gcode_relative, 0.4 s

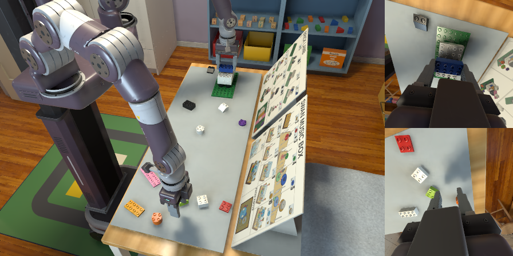R 422 -325 83, 0 0 -100, -9 -100 0, 40. L 423 399 100, -1 -1 -100, 100 3 -1, 63. Base. Camera 639 -757 873, -24 67 -70, 96 27 -6

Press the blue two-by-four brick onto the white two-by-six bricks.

T2 G91 G1 X0.3 Y-1.3 Z-13.2 A0.0 B0.0 C0.0 S52.7
